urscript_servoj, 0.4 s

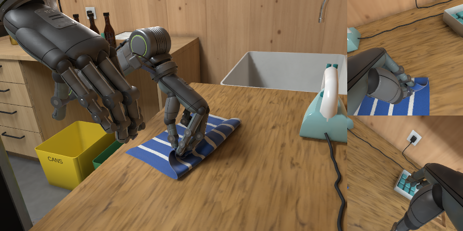R joints 42 8 113 5 -116 13, 679 -203 226, 0 0 -100, 100 0 0, 114, tips 18 -13 147, 25 124 148, 5 125 149, -15 125 145, -33 123 122. L joints 33 -11 89 -2 -86 26, 705 25 45, -9 -33 -94, -99 -11 13, 0, tips 18 -45 148, 29 -58 149, 7 -58 150, -12 -51 66, -26 -50 60. Torso joints 851. Camera 961 -512 410, -40 81 -43, 91 41 -7
servoj([0.7278, 0.1424, 1.9668, 0.0889, -2.0213, 0.2325]) # right
rq_move(0) # right
set_thumb([0.018, -0.013, 0.147]) # right
set_index([0.025, 0.124, 0.148]) # right
set_middle([0.005, 0.125, 0.149]) # right
set_ring([-0.015, 0.125, 0.145]) # right
set_little([-0.033, 0.123, 0.122]) # right
servoj([0.5688, -0.1897, 1.5514, -0.0401, -1.5039, 0.4452]) # left
rq_move(255) # left
set_thumb([0.018, -0.045, 0.148]) # left
set_index([0.029, -0.058, 0.149]) # left
set_middle([0.007, -0.058, 0.150]) # left
set_ring([-0.012, -0.051, 0.066]) # left
set_little([-0.026, -0.050, 0.060]) # left
set_torso([0.851])

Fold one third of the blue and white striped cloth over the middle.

servoj([0.7003, -0.1642, 1.4047, -0.0724, -1.4519, 0.3298]) # left
set_thumb([0.019, -0.061, 0.143]) # left
set_index([0.026, -0.052, 0.146]) # left
set_middle([0.007, -0.050, 0.146]) # left
set_little([-0.025, -0.049, 0.061]) # left
